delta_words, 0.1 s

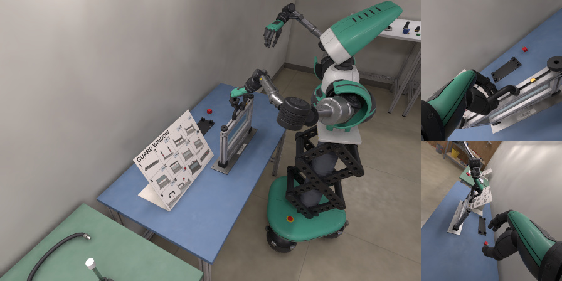R 343 578 1517, -19 97 -18, -69 -26 -67, 44, tips 15 17 124, 23 76 126, 6 76 125, -10 40 66, -21 39 60. L 133 744 1129, 0 100 0, 87 0 -49, 11, tips 15 -32 124, 24 -57 126, 6 -58 125, -10 -41 63, -21 -40 57. Base. Camera 1791, -1 65 76, 100 1 0

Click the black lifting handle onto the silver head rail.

R open 1t500500500i500500500m500500500r500500500l500500500 L up 2 close 11t502479492i498511496m500508496r500500497l501500498 B500500500
